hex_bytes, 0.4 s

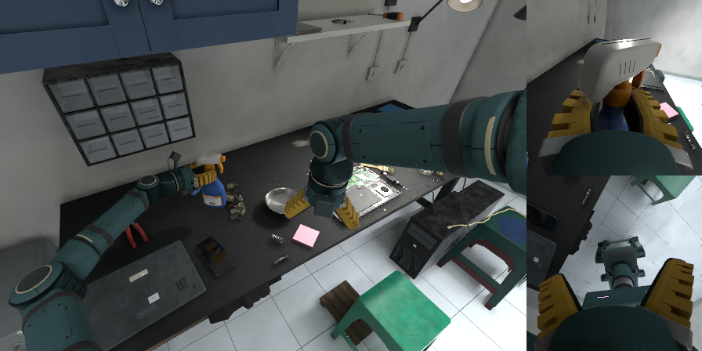R 118 412 354, 0 100 0, 97 0 -25, 87. L -183 544 684, 82 9 57, 57 0 -82, 30. Camera 1537, 0 64 77, 100 0 0

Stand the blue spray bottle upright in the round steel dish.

80080180080080080000A8579C6C409408027EBC1A
